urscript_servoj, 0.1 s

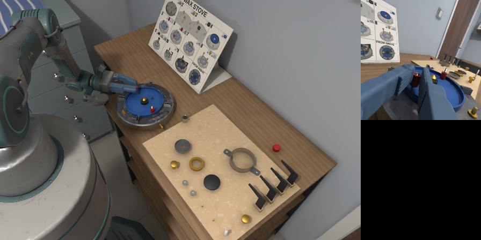R joints -55 98 63 -71 96 -17, 490 253 79, 57 -82 0, -82 -57 0, 14. Torso joints 395. Camera 70 -460 893, 43 45 -78, 72 -69 -1
servoj([-0.9619, 1.7098, 1.1082, -1.2344, 1.6759, -0.2997])
rq_move(217)
set_torso([0.395])

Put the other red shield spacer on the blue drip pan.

servoj([-0.9617, 1.7093, 1.1075, -1.2347, 1.6766, -0.3022])
rq_move(177)
